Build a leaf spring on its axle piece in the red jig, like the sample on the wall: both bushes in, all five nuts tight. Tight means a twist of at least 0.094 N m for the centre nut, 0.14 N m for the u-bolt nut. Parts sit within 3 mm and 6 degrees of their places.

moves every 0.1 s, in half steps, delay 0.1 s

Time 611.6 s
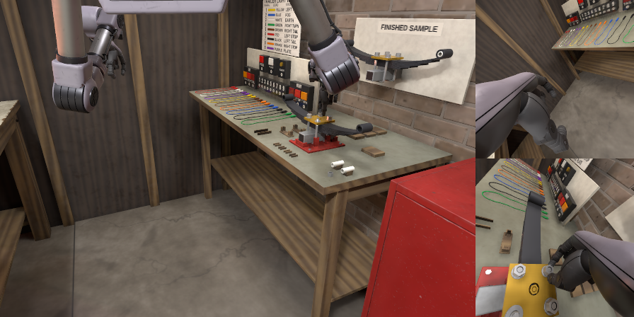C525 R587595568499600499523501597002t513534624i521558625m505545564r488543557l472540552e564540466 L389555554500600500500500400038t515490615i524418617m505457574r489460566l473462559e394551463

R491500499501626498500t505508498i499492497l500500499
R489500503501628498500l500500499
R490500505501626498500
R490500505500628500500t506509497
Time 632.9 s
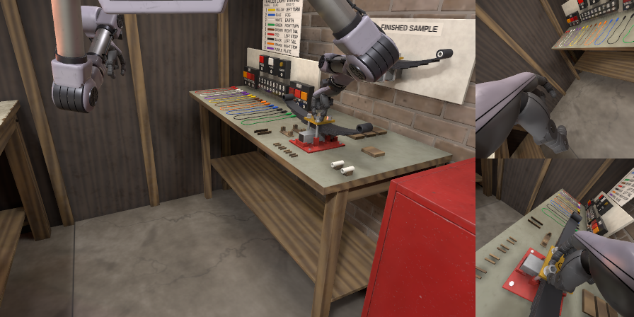C525 R579594549498600498471501596003t514533623i522559625m505543567r488541559l473537554e581527450 L389555554500600500500500400038t515490615i524418617m505457574r489460566l473462559e394551463

R497500498501610498500
R497500498501616498500m500501498r500501498l500501498
R499500497501620498500
R497500498501628498500
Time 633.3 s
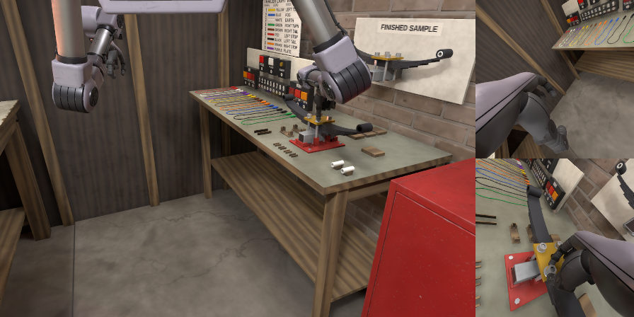C525 R579594549497600501557501582004t514533623i522559625m505544564r488542556l473539551e559543446 L389555554500600500500500400038t515490615i524418617m505457574r489460566l473462559e394551463

R497500498499626497500
R496500500498628496500t504512497m500501499r500501500l500501500
R496500500497624498500t504511497i499489496
R494500498497594498500t502505499i500495499
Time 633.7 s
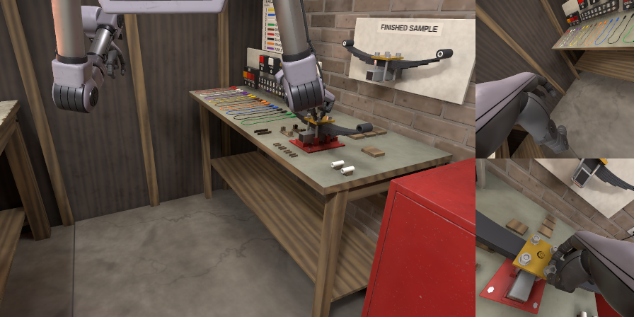C525 R578594549499600503600501507004t514533624i522559625m505545563r488543556l472540551e540550464 L389555554500600500500500400038t515490615i524418617m505457574r489460566l473462559e394551463

R497500498497542498500t499500500i500501500m500499501r500499500l500499500
R498502499498478499500t500499500
R502502501498420499500
R504502500498384499500t500499500i500500499
